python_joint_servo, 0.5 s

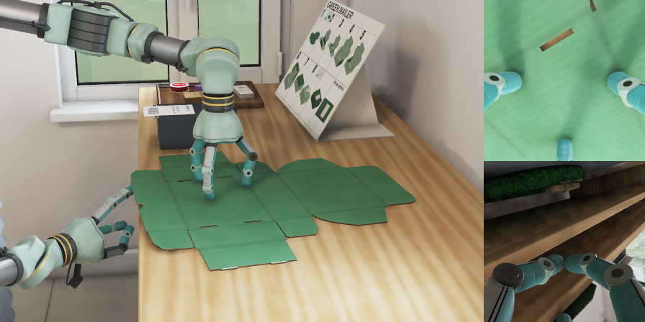R joints 17 18 -72 85 77 26 -113, 443 98 699, 70 71 -7, -50 56 66, 50, tips 0 -10 147, 8 5 147, -70 40 147. L joints 77 4 -84 44 -133 101 15, 629 62 798, -1 0 -100, 99 12 -1, 94, tips 0 55 147, 47 -27 147, -48 -27 147. Torso joints 330. Base. Camera 495 -1341 1355, 12 93 -34, 99 -13 0
right.servo_j([0.303, 0.311, -1.254, 1.483, 1.350, 0.446, -1.968])
right.gripper.move(0.050)
right.move_thumb(0.000, -0.010, 0.147)
right.move_index(0.008, 0.005, 0.147)
right.move_middle(-0.070, 0.040, 0.147)
left.servo_j([1.340, 0.077, -1.474, 0.766, -2.329, 1.764, 0.262])
left.gripper.move(0.094)
left.move_thumb(0.000, 0.055, 0.147)
left.move_index(0.047, -0.027, 0.147)
left.move_middle(-0.048, -0.027, 0.147)
torso.move(0.330)
base.move(0.000, 0.000, 0.000)

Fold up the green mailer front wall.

right.servo_j([0.300, 0.334, -1.238, 1.610, 1.740, 0.398, -2.167])
right.gripper.move(0.057)
right.move_middle(-0.079, 0.047, 0.142)
left.servo_j([1.329, 0.078, -1.475, 0.770, -2.336, 1.751, 0.274])
left.gripper.move(0.098)
left.move_index(0.050, -0.028, 0.147)
left.move_middle(-0.051, -0.027, 0.147)
